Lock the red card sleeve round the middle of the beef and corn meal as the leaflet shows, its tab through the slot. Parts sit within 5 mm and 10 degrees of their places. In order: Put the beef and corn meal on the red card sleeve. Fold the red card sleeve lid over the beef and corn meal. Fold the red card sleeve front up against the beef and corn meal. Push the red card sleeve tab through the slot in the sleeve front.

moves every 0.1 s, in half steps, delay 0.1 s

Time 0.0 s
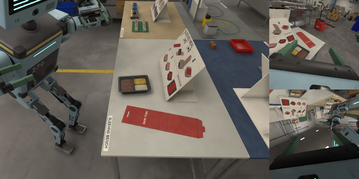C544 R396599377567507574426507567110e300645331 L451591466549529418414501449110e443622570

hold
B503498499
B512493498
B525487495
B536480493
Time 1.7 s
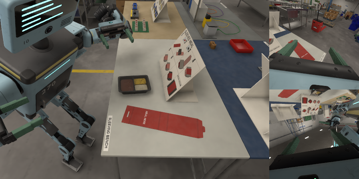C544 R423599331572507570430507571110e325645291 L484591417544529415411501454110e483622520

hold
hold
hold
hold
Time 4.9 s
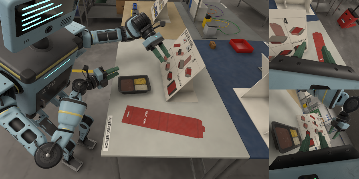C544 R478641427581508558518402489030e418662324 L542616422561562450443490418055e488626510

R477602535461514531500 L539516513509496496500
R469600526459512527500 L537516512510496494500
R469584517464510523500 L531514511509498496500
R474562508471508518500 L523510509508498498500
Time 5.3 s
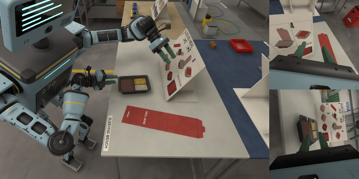C544 R472662433581540544538408514030e424662335 L550619425564564457445498417055e488626508

R485534505482504510500 L511506504
R495512501 L503502502
hold
hold
R513510505
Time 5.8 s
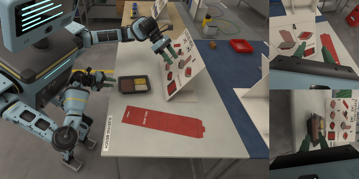C544 R470667434579547539542412520030e426662338 L551620426564564458446500416055e489626508

R523520511
R524522514
R525520512
R522512510
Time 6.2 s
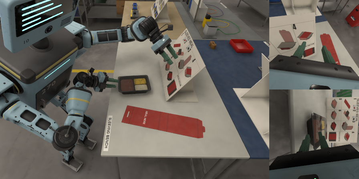C544 R474670436579547539542412520030e426663340 L551620426564564458446500416055e489626508

R516502509500500500492
R509496505504500493500
R502494501506500485488
R501488498508500482500e490510489
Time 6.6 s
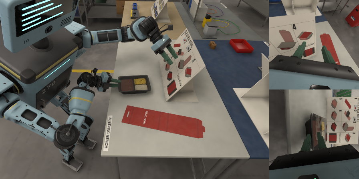C544 R478671438581543539539410519016e425664341 L551620426564564458446500416055e489626508

R503478499510500483495e492508490
R507472500515502483500e490510494
R510468499516502484500e489512496
R510470499515502490500e492508498
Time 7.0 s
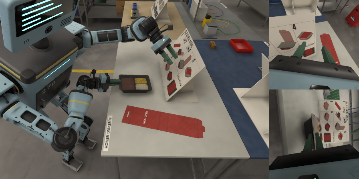C544 R479666438586529542527404510011e423666339 L551620426564564458446500416055e489625508

R509476501514502496500
R507486500
R503494499503500499503
R500498500500500500500
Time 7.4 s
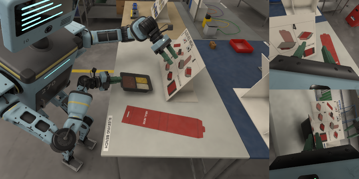C544 R481662438587523543524403502012e422667339 L551620426564564458446500416055e488625508

R500500500500500500486
hold
hold
hold
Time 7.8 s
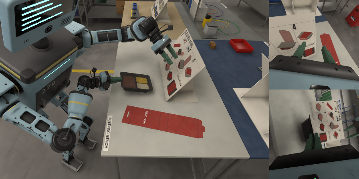C544 R481662437587523543524403502003e422667339 L551620426564564458446500416055e488625508

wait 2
B500499501
B502496503
B504492506
B506487509
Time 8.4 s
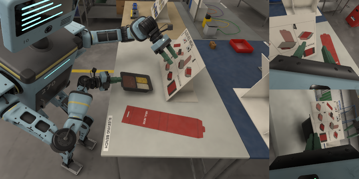C544 R481662437587523544524403503003e423667339 L551620426564564458446500416055e488625508

B508483512
B511479515
B513475518
B514472520
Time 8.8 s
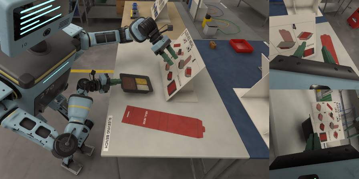C544 R481662432585523548524403504003e428667330 L552620424566564462450500413055e484625503

B515470522
B516468523
B518466525
B518465526
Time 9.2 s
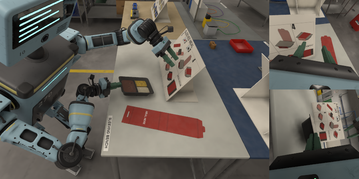C544 R481662424581523554524403505003e435667319 L552620421569564466457500410055e480625495

B519464527
B519463526
B519463526
B518464526
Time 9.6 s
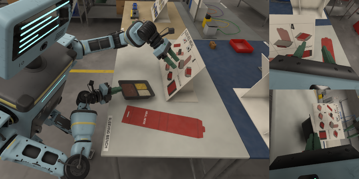C544 R482662415576523560523403507003e445667306 L554620418571564472464500407055e475625485

B517466525
B516468523
B516470522
B514473520
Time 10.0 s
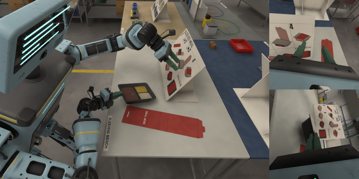C544 R483662408572523565523403509003e452667298 L555620415573564477470500405055e472625479

B512476517
B511479515
B509483513
B506487510
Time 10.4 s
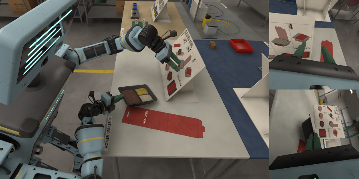C544 R485662402568523569522403510003e462667290 L556620413574564481476500403055e470625471

B504491506
B502496503
hold
hold
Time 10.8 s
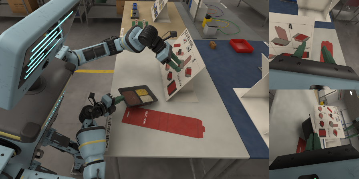C544 R485662400568523570522403510003e463667288 L556620413575564482477500403055e469625470

hold
hold
R499500497
R495500488500492500500
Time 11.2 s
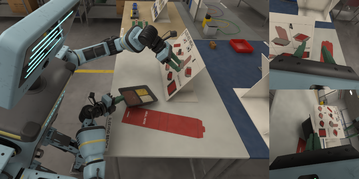C544 R485662401568523570522403510003e463667289 L556620413575564482477500403055e469625470

R494500475500482500500
R497500466500474500500
R504500461500470500500
R513500459500470500500
